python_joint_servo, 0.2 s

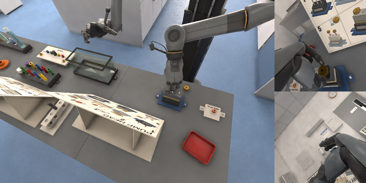R joints 2 48 -52 73 35 71 83, 472 -253 1078, 29 94 16, 84 -34 42, 96, tips 17 -13 122, 29 106 123, 6 107 125, -18 107 121. L joints 13 19 -66 84 -17 -82 107, 444 74 893, -1 1 -100, -81 -58 0, 17, tips 13 -23 123, 26 -69 125, 6 -44 70, -13 -41 62. Torso joints 911. Base. Camera 783 196 1420, -39 -37 -85, -58 81 -8
right.servo_j([0.037, 0.843, -0.911, 1.276, 0.615, 1.234, 1.447])
right.gripper.move(0.096)
right.move_thumb(0.017, -0.013, 0.122)
right.move_index(0.029, 0.106, 0.123)
right.move_middle(0.006, 0.107, 0.125)
right.move_ring(-0.018, 0.107, 0.121)
left.servo_j([0.223, 0.335, -1.146, 1.470, -0.291, -1.428, 1.873])
left.gripper.move(0.017)
left.move_thumb(0.013, -0.023, 0.123)
left.move_index(0.026, -0.069, 0.125)
left.move_middle(0.006, -0.044, 0.070)
left.move_ring(-0.013, -0.041, 0.062)
torso.move(0.911)
base.move(0.000, 0.000, 0.000)

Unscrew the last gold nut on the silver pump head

right.servo_j([0.037, 0.843, -0.910, 1.276, 0.616, 1.234, 1.448])
left.servo_j([0.274, 0.553, -1.247, 1.603, -0.243, -1.105, 1.607])
left.gripper.move(0.011)
left.move_thumb(0.017, -0.028, 0.124)
left.move_index(0.026, -0.065, 0.125)
left.move_middle(0.006, -0.044, 0.074)
left.move_ring(-0.013, -0.041, 0.066)
